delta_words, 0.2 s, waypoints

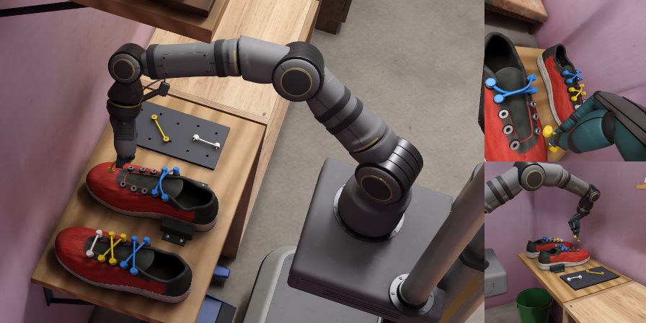R -88 1371 874, -14 98 13, 6 14 -99, 0, tips 13 33 105, 14 44 106, 5 37 58. Base. Camera 1515, 9 84 54, 99 -11 0

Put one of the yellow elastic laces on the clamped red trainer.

R right 2 down 7 away 1 tipright 1t500507498i501495498m500500500 B500500500
